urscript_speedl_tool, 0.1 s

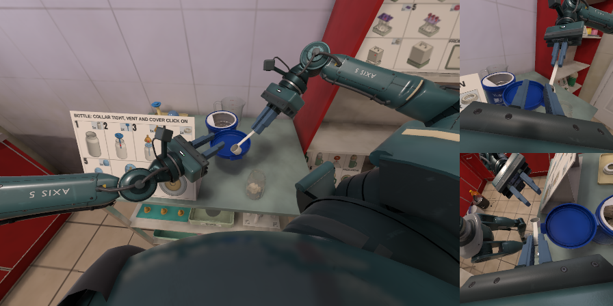R 79 265 355, -60 73 -32, -32 15 94, 9. L -40 283 316, 67 11 73, 71 18 -68, 30. Base. Head -35 46. Camera 532, 0 72 69, 100 0 0

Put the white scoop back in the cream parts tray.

speedl(in_tool([0.095, 0.075, 0.001, -0.13, -0.71, -1.28]), a=5) # right
rq_move(242) # right
speedl(in_tool([0.000, 0.000, 0.000, 0.00, 0.00, 0.00]), a=5) # left
rq_move(185) # left
set_base([0.000, 0.000, 0.00])
set_head([0.00, 0.00])
